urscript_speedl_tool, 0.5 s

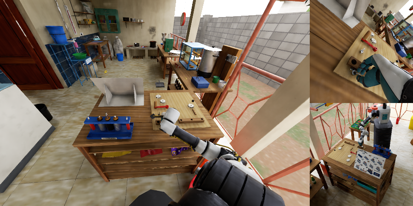R 84 590 504, 0 100 0, -5 0 100, 7, tips 15 36 124, 23 57 125, 7 58 125, -10 40 66, -21 39 60. Base. Head -40 36. Camera 1432, 2 62 79, 100 -3 0

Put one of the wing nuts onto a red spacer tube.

speedl(in_tool([0.000, 0.000, 0.006, 0.00, 0.00, 0.00]), a=5)
rq_move(255)
set_thumb([0.000, 0.010, 0.000])
set_index([0.000, -0.008, 0.001])
set_middle([0.000, -0.010, 0.000])
set_ring([0.000, 0.000, 0.000])
set_little([0.000, 0.000, 0.000])
set_base([0.000, 0.000, 0.000])
set_head([0.00, 0.00])
